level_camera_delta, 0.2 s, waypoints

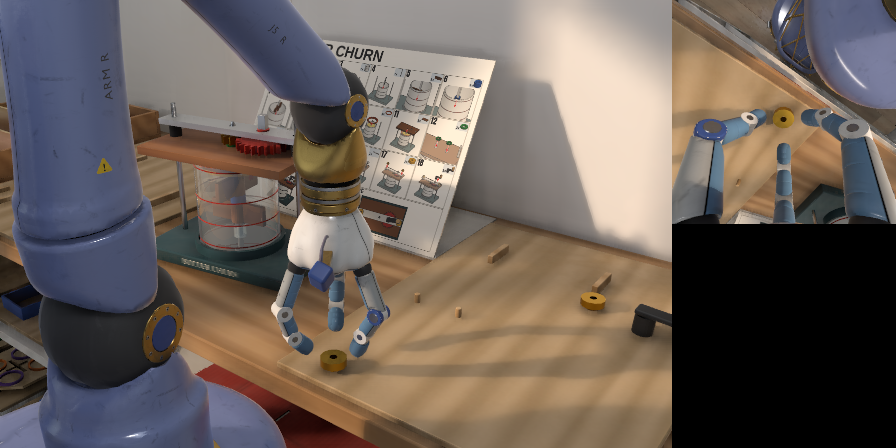R -9 424 691, 0 100 0, -82 0 58, 46, tips 0 -32 147, 27 15 147, -27 15 147. Base. Camera 475, -1 39 92, 100 1 0

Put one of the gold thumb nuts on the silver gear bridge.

R500509500500490500498t500501499i499500500m501500500
